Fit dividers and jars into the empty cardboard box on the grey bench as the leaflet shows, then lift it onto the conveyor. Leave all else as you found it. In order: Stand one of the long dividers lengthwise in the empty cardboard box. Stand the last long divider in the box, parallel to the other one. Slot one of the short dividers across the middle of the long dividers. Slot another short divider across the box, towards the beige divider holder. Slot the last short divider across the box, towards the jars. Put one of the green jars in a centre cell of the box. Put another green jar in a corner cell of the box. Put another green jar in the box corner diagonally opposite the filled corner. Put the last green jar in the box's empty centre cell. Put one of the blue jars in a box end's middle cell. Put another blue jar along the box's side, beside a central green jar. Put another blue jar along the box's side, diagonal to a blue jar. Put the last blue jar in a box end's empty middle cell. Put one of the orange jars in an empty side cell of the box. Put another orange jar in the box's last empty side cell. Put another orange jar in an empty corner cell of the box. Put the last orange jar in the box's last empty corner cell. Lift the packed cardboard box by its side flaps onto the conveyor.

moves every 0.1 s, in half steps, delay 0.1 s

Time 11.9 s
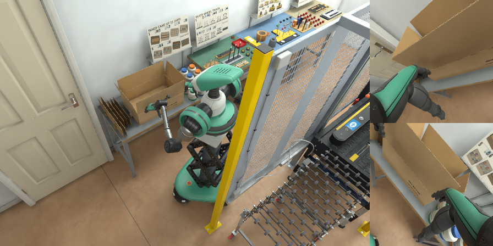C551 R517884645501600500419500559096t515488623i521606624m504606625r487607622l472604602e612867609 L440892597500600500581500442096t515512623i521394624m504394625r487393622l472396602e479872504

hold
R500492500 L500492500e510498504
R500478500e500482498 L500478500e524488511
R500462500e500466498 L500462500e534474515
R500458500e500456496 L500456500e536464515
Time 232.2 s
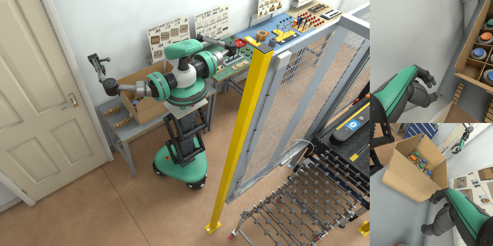C551 R512866741484597517408491463065t515507625i524587626m507587625r490541565l479539559e593801684 L338845655502597474509474404016t515469624i524438625m506437625r490460566l479461559e378798573

R548588589524546515500
R542598585522538509500
R532602579516526504500
R522604575508512502500
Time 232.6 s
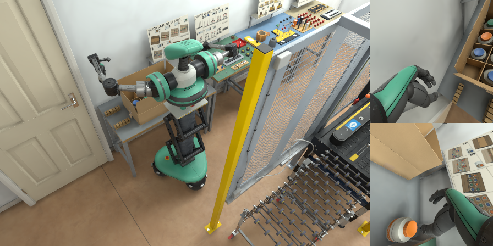C551 R520885760483592535402487488065t515507625i524587626m507587625r490541565l479539559e591807685 L338845655502597474509474404016t515469624i524438625m506437625r490460566l479461559e378797573

R510592562
R499572546502500500500
R493546526
R494522508
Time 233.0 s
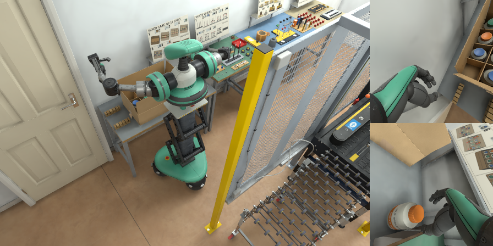C551 R522900771483592536402486490065t515507625i524587626m507587625r490541565l479539559e580818691 L338845656502597474509474404016t515469624i524438625m506437625r490460566l479461559e378798573

hold
hold
R498500498
hold
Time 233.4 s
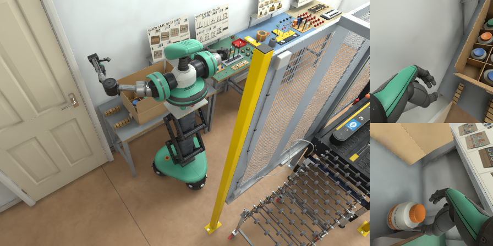C551 R522901771483592536402486490065t515507625i524587626m507587625r490541565l479539559e579819691 L338845655502597474509474404016t515469624i524438625m506437625r490460566l479461559e378797573

R498504500
R498522498
R496542494t500503500i500498500m500497500e482534498
R496548494i500499500m500499500e480542493
R500540496t500510500i500496500m500495500r500500499l500500499e482538496
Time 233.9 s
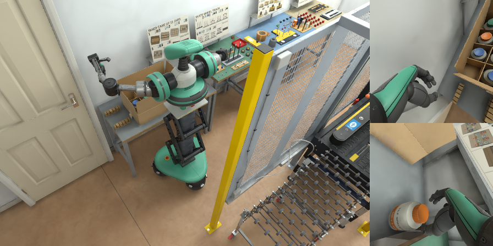C551 R521907770483592536402486490063t515508625i524586626m507586625r490541565l479539559e576824690 L338845655502597474509474404016t515469624i524438625m506437625r490460566l479461559e378797573

R500524498t500503500m500497500r500499501l500500501
Rt500507500i500496500m500495500r500499500l500500499
R500498500500500500500t500498500i500499500m500499500r500500501l500500501
R500498500i500498500m500498500
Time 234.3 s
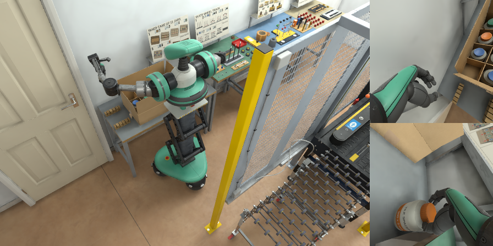C551 R521911770483592536402486490053t515514625i524582626m507582625r490540566l479539559e575827690 L338845656502597474509474404016t515469624i524438625m506437625r490460566l479461559e378798573

Rt500498500i500495500m500499500
Rm500499500
Ri500495500
Ri500494500
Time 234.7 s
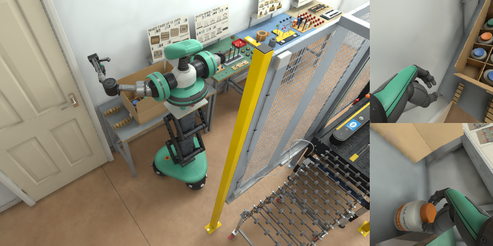C551 R521911770483592536402486490053t515512625i524578626m506581625r490540566l478539560e575827690 L338845655502597474509474404016t515469624i524438625m506437625r490460566l479461559e378798573

Rt500508499i499496499m500496499r500500499l500500499
Rt501518498i499493499m500492498r500500497l500500497
Rt502525496i499490498m499489498l501500497
R500496500r500500497
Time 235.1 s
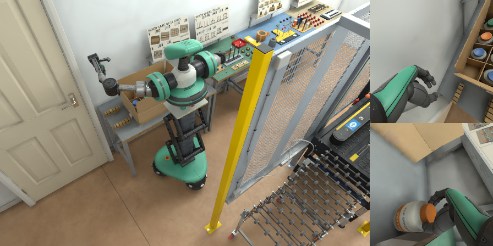C551 R521911770483592536402486490048t515514624i524577625m506579625r490540564l478539557e575827690 L338845655502597474509474404016t515469624i524438625m506437625r490460566l479461559e378798573

R498482498t502524496i499487498m500488498r500500497l501501498
R498464496l501500498e524484493
R498448488r500500497l500500498
R501440478t501524495r500500497l500500498
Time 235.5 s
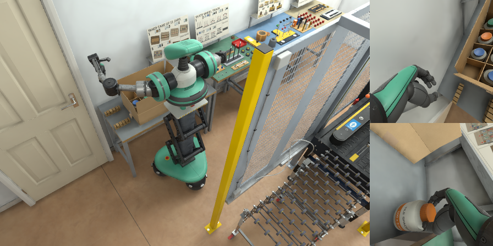C551 R521906769483592536401486490048t515514625i524576625m507578625r490540561l479540555e579823689 L338845656502597474509474404016t515469624i524438625m506437625r490460566l479461559e378797573

R499444478
R498456482r500501497l500501498
R498476492
hold
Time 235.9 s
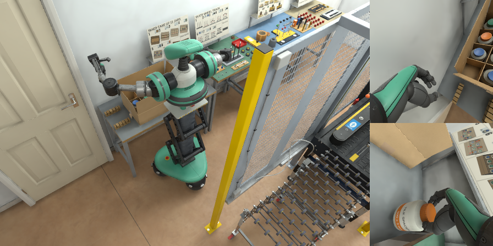C551 R521896765484592536401486490048t515514624i524576625m507578625r490541558l479540553e586817687 L338845655502597474509474404016t515469624i524438625m506437625r490460566l479461559e378797573

Rm499489497r500501499l500501498
hold
R500494496
R496472488r499501499
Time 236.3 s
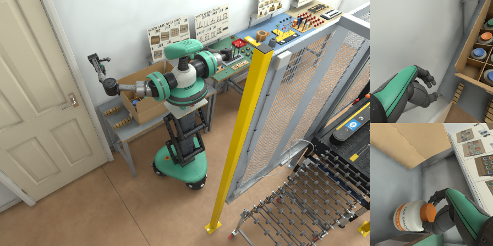C551 R521896766483592536402486490048t515514624i524576625m506578625r490542557l478542551e586817687 L338845656502597474509474404016t515469624i524438625m506437625r490460566l479461559e378797573

R491444478
R481410465
R471388451
R459378445498500502500
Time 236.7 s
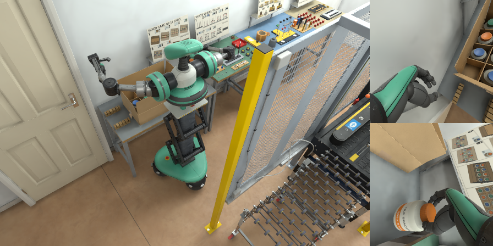C551 R518883760484592536401487490048t515514624i524576625m506578625r490542556l478542551e593806683 L338845656502597474509474404016t515469624i524438625m506437625r490460566l479461559e378797573

R448380441
R436384440498496502500
R428390440500492500500
R422400438498490500500
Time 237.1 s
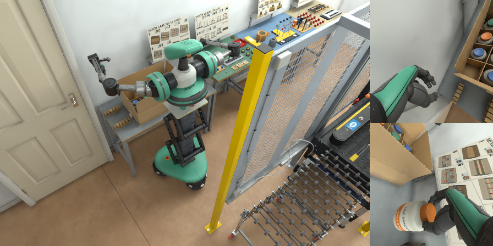C551 R507858748483592536402486488048t515514624i524576625m506578625r490542556l478542551e598798680 L338845655502597474509474404016t515469624i524438625m506437625r490460566l479461559e378797573

R414408434498488502500
R406416432498486502500
R400426429500486502500
R392440429500484500500e445530549
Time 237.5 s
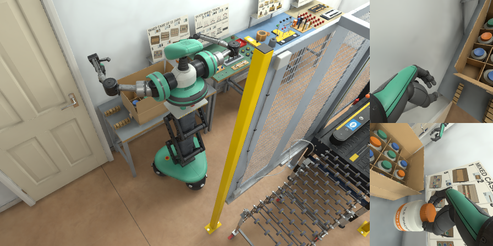C551 R486838732479592534403486479048t515514624i524576625m506578625r490542556l478542551e593801684 L338845655502597474509474404016t515469624i524438625m506437625r490460566l479461559e378797573

R388450427500484500500
R384462425500482500500
R384476423498482502500
R384488421500482502500e401528545
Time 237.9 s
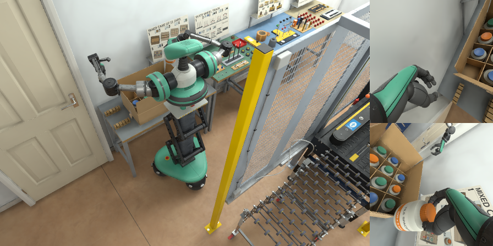C551 R465831719476592532406487469048t515514624i524576625m506578625r490542556l478542551e575808696 L338845655502597474509474404016t515469624i524438625m506437625r490460566l479461559e378797573

R384500419500482502500e393518539
R386512417500482502500e391520529
R388522417500484500500
R390532419502484502500
